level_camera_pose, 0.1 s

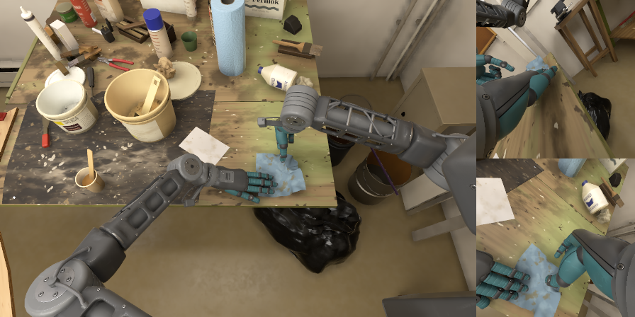R 99 719 390, 1 90 -43, -3 43 90, 29, tips 15 16 124, 15 77 126, 6 43 75, -10 40 66. L -19 821 307, 20 97 11, -98 20 3, 30, tips 56 -104 74, 27 -144 96, 4 -154 101, -18 -143 100. Base. Camera 1587, -3 89 46, 100 4 0
R525680348501590457497543590029t500500500i500500500m500500500r500500500 L495705327520597511402520503030t500500500i500500500m500500500r500500500 B500500500

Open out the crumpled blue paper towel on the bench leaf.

R523684347501590457497543590026t500503499i500496499m500500499r500500501 L493709326512599510401511503015i499517516m501521518r501499500
